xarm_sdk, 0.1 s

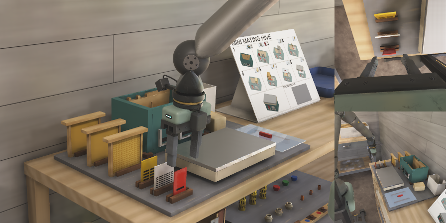R 331 -346 115, 0 -5 -100, -100 0 0, 64. Base. Camera 1129 364 554, -69 -66 -30, -70 72 3
arm.set_servo_cartesian([331.0, -346.4, 115.1, -179.9, -3.1, -90.2])
arm.set_gripper_position(494)
base.move(0.0, 0.0, 0.0)

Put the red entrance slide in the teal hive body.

arm.set_servo_cartesian([331.7, -345.8, 109.7, -179.9, -3.1, -90.2])
